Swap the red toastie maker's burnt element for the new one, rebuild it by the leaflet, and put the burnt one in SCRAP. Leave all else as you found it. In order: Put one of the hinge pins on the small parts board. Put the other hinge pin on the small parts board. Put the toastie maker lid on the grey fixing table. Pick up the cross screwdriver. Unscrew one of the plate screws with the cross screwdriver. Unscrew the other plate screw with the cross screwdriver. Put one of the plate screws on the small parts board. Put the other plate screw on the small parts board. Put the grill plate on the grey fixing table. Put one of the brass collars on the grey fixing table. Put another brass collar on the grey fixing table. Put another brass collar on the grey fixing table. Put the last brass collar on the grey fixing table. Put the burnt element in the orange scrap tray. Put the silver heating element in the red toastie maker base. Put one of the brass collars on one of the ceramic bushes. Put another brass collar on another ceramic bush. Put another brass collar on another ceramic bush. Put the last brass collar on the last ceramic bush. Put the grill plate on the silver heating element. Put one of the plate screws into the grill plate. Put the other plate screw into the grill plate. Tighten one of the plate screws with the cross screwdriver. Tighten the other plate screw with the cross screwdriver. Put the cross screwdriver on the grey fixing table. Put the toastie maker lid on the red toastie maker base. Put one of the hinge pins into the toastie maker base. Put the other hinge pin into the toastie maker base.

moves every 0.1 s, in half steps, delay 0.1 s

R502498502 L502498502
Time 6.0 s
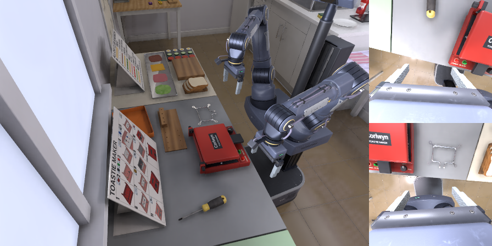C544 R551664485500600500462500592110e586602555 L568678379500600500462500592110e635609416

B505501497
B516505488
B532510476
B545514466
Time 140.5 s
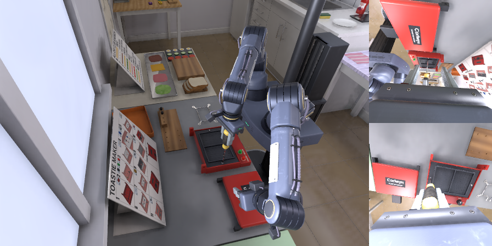C544 R535672401500600499454501589029e563597474 L544673349485571569402500478056e568603380

hold
hold
R504498503
hold
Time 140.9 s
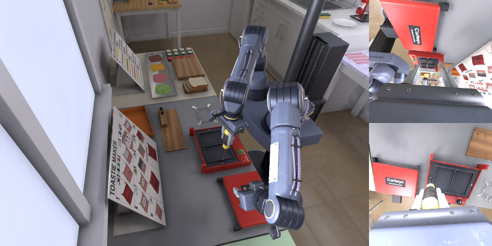C544 R536671401499600499454501589029e564597474 L544673349485571569402500478056e568603380

hold
R502500502
hold
R502504502
hold
R502502502500496498500
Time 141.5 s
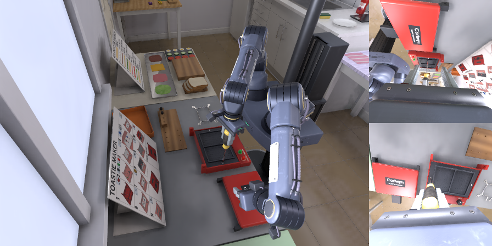C544 R536672401499600499454501589029e564597474 L544673349485571569402500478056e568603380

R502502502500488498500
R502504502500482498500
R504504503500480500500
R502504502500480498500
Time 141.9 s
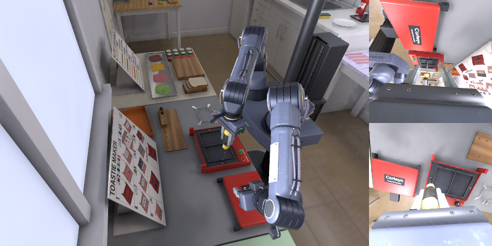C544 R536672401499600499445500583029e563597474 L544673349485571569402500478056e568603380

R499504504500480498500
R499504506498480498500
R503504506498480500500
R503504505500480500500
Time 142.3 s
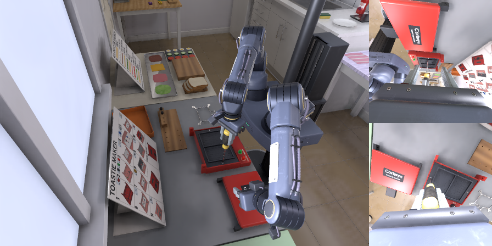C544 R536672401500600498434501575029e562597475 L544673349485571569402500478056e568603380

R504504501502480500500
R504504503502480500500
R499502504500480498500
R499502504500484498500
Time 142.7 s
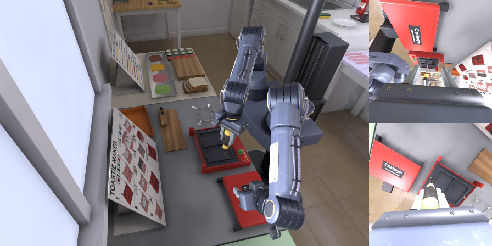C544 R536672401499600499424500565029e561597475 L544673349485571569402500478056e568603380

hold
hold
R502500502
R502498502
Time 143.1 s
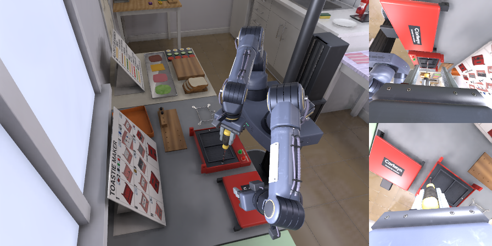C544 R536672401500600499422501562029e560598474 L544673349485571569402500478056e568603380

hold
R502498502
hold
R502498500
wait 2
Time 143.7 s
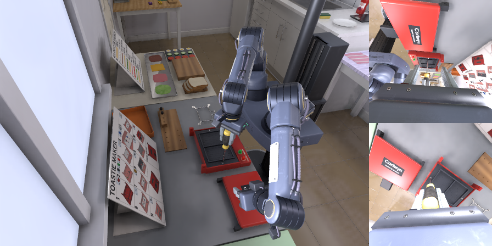C544 R536672400500600499422500562029e561598474 L544673349485571569402500478056e568603380

hold
R502500502
R501502504498500500500
hold
R502504502
R502504500500504500500
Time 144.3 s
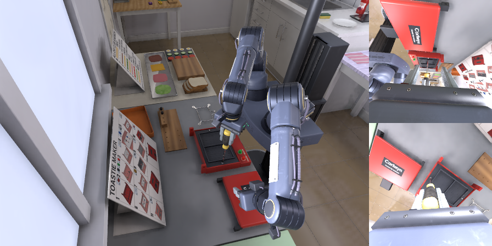C544 R535672401500600499422501562029e560598474 L544673349485571569402500478056e568603380

R501504504498512500500
R501504504498518500500
R501504504498520500500
R502504502500520500500
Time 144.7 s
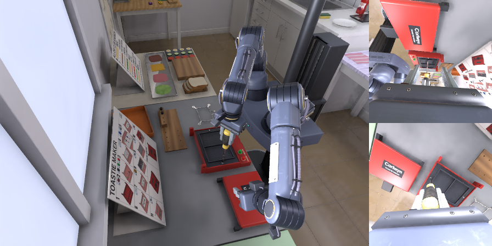C544 R535672401500600498427501569029e561598474 L544673349485571569402500478056e568603380

R502504500500520500500
R502504502500520500500
R502504502500520500500
R501504504498520500500
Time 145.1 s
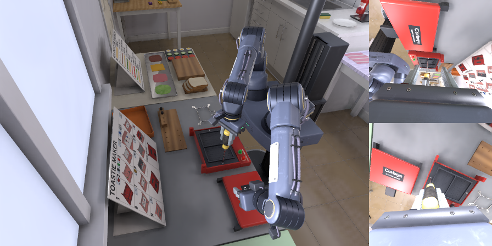C544 R536672401499600499437500578029e562598474 L544673349485571569402500478056e568603380

R501504504498520500500
R502504502500520500500
R502504502500520500500
R502498502500492500500
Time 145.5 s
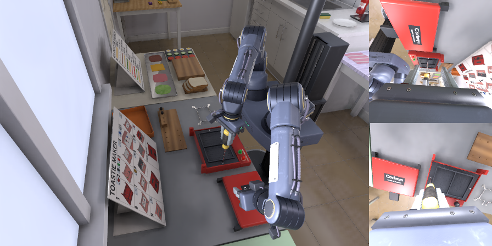C544 R535672401499600499449501586029e563598474 L544673349485571569402500478056e568603380

hold
hold
hold
hold
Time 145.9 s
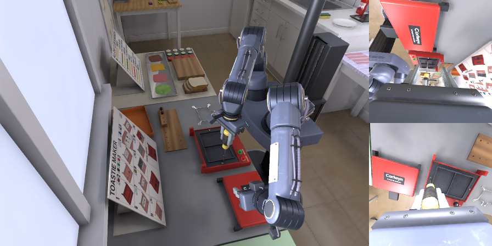C544 R535672401500600499444501583029e562598474 L544673349485571569402500478056e568603380

R502496502
hold
R502494502
R501492504
hold
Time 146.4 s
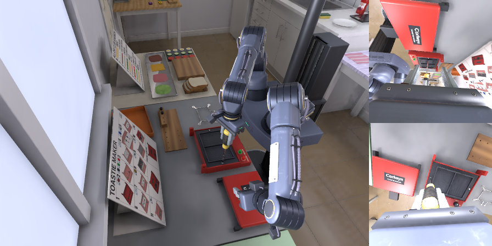C544 R535671401500600499445501583029e562597474 L544673349485571569402500478056e568603380

hold
R502498502
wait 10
R504498503
hold
hold
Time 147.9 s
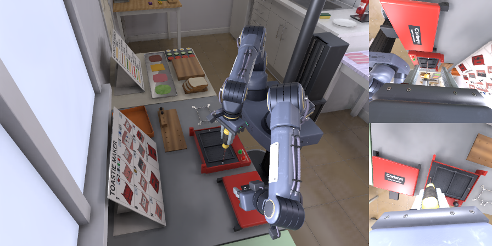C544 R536671401500600499445501583029e562597474 L544673349485571569402500478056e568603380

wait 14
R502498502
R502500502
R502504502
R502506502
R502504502
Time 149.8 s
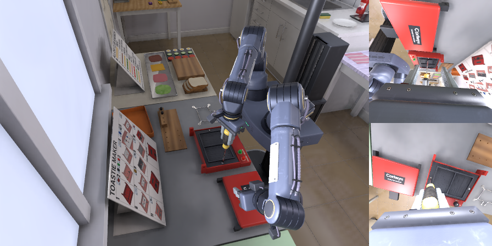C544 R536671401500600499444501583029e562598474 L544673349485571569402500478056e568603380

R502504502
R502504502
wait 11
R502502502
hold
R502500502
hold
R502498500500498500500
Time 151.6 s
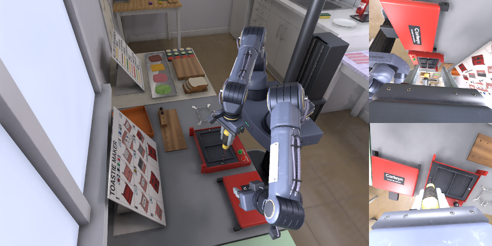C544 R535672401500600499445501583029e562598474 L544673349485571569402500478056e568603380

R502498500500492500500
R501498504498488500500
R501498504498488500500
R501498504498488500500
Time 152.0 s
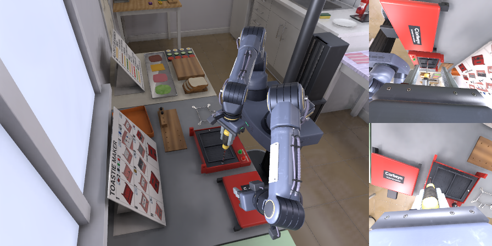C544 R535672401500600499439501579029e562598474 L544673349485571569402500478056e568603380

R502498502500488500500
R502500502500488500500
R502500502500488500500
R502500500500488500500
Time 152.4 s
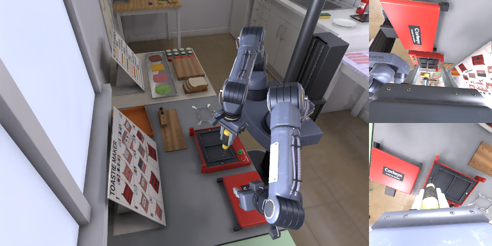C544 R536672401500600499432501574029e561598474 L544673349485571569402500478056e568603380

R502500500500488500500
R501500504498488500500
R501500504498488500500
R501498504498488500500
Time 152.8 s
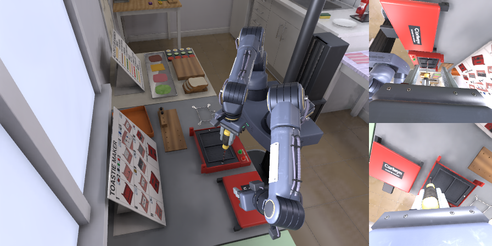C544 R535672401500600498426501568029e561598475 L544673349485571569402500478056e568603380

R502498502500488500500
R502498502500488500500
R502498502500488500500
R502498502500488500500
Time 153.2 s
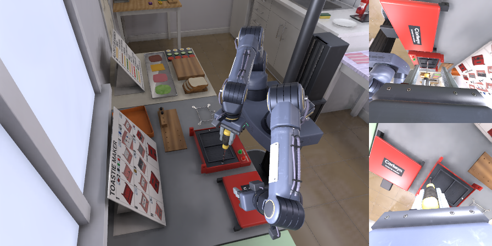C544 R535672401500600499421501561029e560598475 L544673349485571569402500478056e568603380

R502500502500488500500
R502500502500488500500
R502500502500488500500
R502500502500488500500
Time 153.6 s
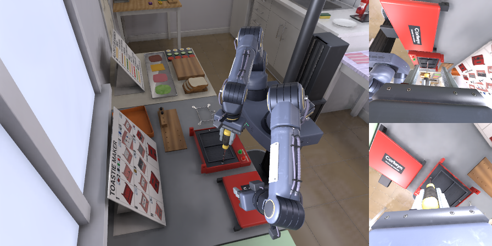C544 R535672401500600499416501554029e560598475 L544673349485571569402500478056e568603380

R502500502500488500500
R501500504498488500500
R501498504498488500500
R502498502500488500500
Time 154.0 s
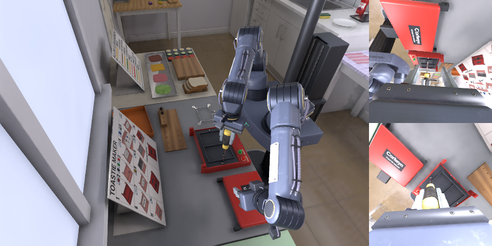C544 R535672401500600498411501546029e559598475 L544673349485571569402500478056e568603380

R502498502500488500500
R502498502500488500500
R502498502500486500500
R502500502500488500500
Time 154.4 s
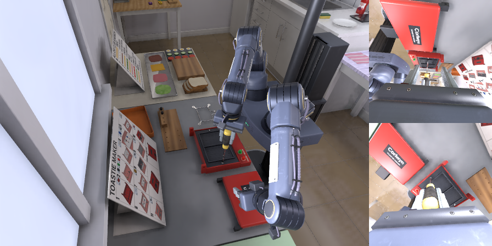C544 R535672401500600499408501538029e558598475 L544673349485571569402500478056e568603380

R502500502500488500500
R502500502500488500500
R502500502500488500500
R501500504498488500500
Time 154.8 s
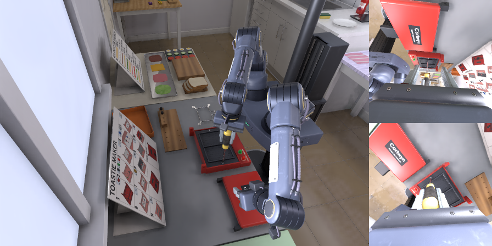C544 R535672401500600499405501530029e558599475 L544673349485571569402500478056e568603380

R501498504498488500500
R502498502500488500500
R502498502500488500500
R502498502500488500500
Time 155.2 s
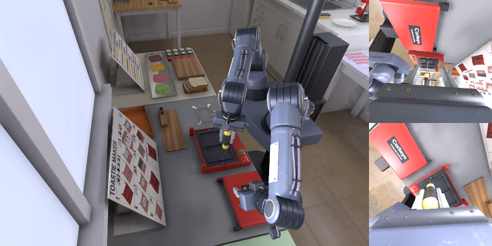C544 R535672401501600499402501522029e557599476 L544673349485571569402500478056e568603380

R502498502500488500500
R502498502500488500500
R502500502500488500500
R502500502500488500500
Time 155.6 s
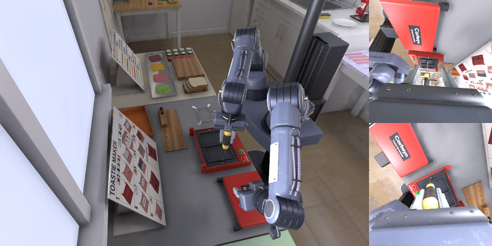C544 R535672401501600499401501513029e557599476 L544673349485571569402500478056e568603380

R502500502500488500500
R502500502500488500500
R501500504498488500500
R501500504498488500500
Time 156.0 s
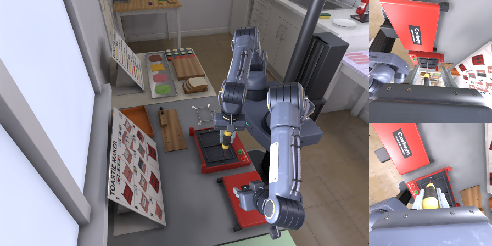C544 R535672401501600499400501504029e556599476 L544673349485571569402500478056e568603380

R502498502500488500500
R506498503500488502500
R506498503500488502500
R504498503500488500500
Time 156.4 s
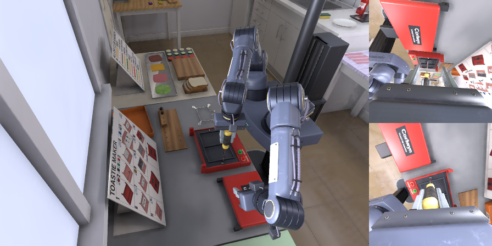C544 R536672401500600499400500496029e556598476 L544673349485571569402500478056e568603380

R500498502500488498500
R500498502500488498500
R504500503500486500500
R502500502500486500500
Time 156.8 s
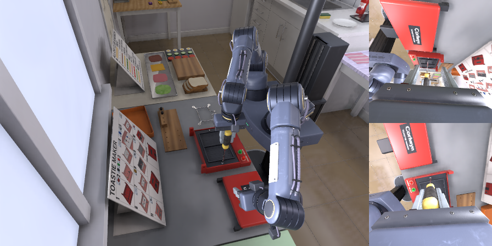C544 R535672401501600499401501487029e555599476 L544673349485571569402500478056e568603380

R502498502500488500500
R502500502500488500500
R502500502500488500500
R502500502500488500500
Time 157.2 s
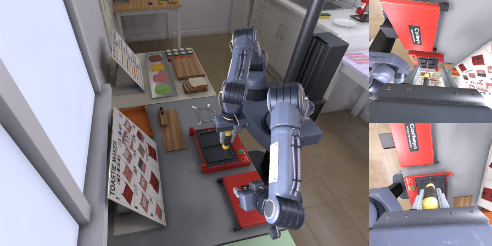C544 R536672401500600499402500478029e555599476 L544673349485571569402500478056e568603380

R501500504498488500500
R501500504498488500500
R502500502500488500500
R502498502500488500500
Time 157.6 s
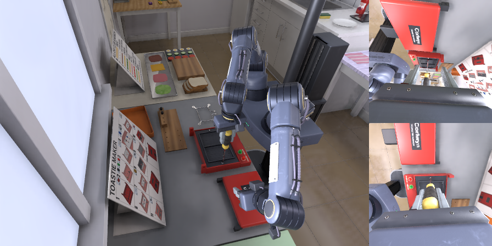C544 R535672401501600499405500470029e554599476 L544673349485571569402500478056e568603380

R502498502500488500500
R504498503500488500500
R504498503500488500500
R504500503500488500500
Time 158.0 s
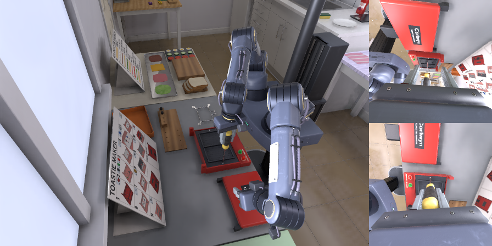C544 R536672401500600499408500462029e554600476 L544673349485571569402500478056e568603380

R500500502500488498500
R500500502500488498500
R504498503500488500500
R501498504498488500500
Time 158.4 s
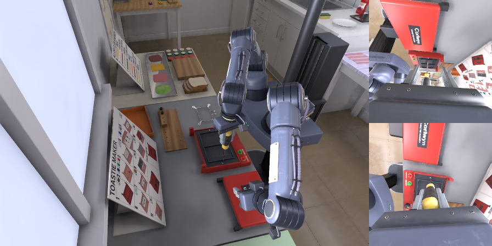C544 R535672401501600500411501454029e553600476 L544673349485571569402500478056e568603380

R503498505498488500500
R504498503500488500500
R502498502500488500500
R504500503500488500500
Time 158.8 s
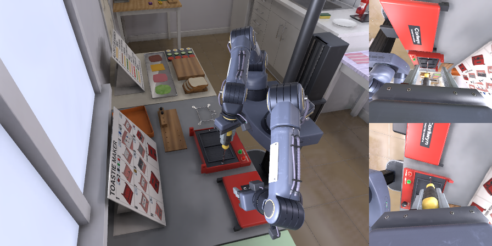C544 R535672401500600500416500446029e553600477 L544673349485571569402500478056e568603380

R504500503500488500500
R504500503500486500500
R500500502500488498500
R500500502500490498500
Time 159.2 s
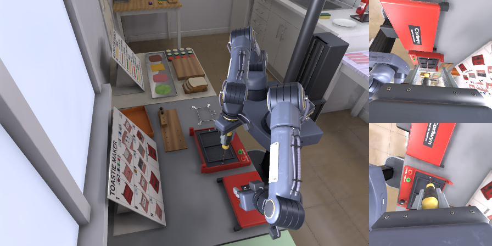C544 R535672401500600500421500439029e552600477 L544673349485571569402500478056e568603380

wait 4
R502502502
hold
hold
hold
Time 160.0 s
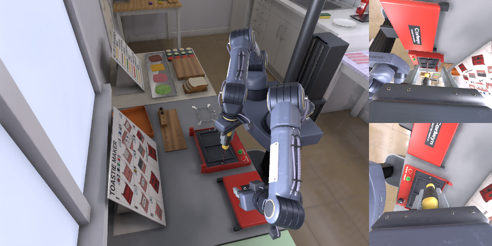C544 R535672401501600500422501437029e552601476 L544673349485571569402500478056e568603380

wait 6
R501504504
hold
R502506502
R502506502
R502506502500498500500
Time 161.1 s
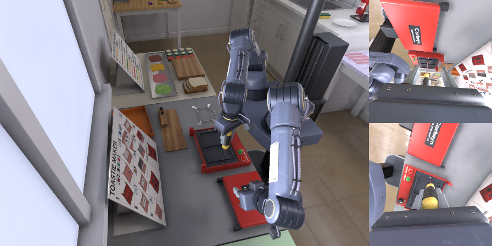C544 R535672401501600500422501437029e552601476 L544673349485571569402500478056e568603380

R501506506498486500500
R501508506498474500500
R500506502500466498500
R502508500502464500500
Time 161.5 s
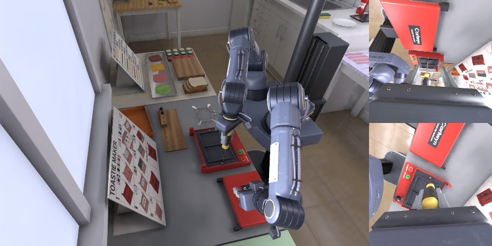C544 R535672401501600500433500426029e551601477 L544673349485571569402500478056e568603380

R502508502500464500500
R501506506498464500500
R502506502500464500500
R501506504500464500500
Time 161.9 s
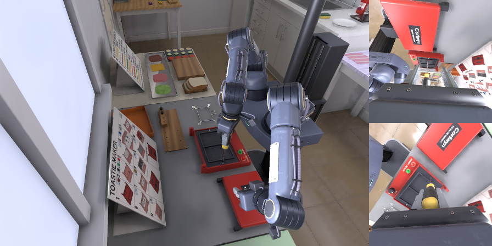C544 R535672401501600500454500411029e550601477 L544673349485571569402500478056e568603380

R501506504500464500500
R501506504500464500500
R501508504500464500500
R501508504500464500500
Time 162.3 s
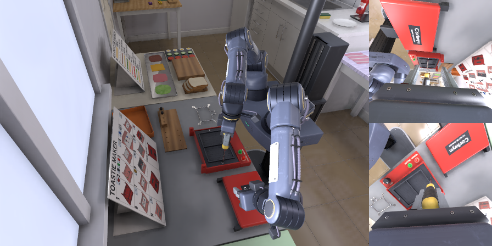C544 R535672401500600500477500403029e549602478 L544673349485571569402500478056e568603380

R501506504500464500500
R500506500502464498500
R502508500502464500500
R501508504500464500500
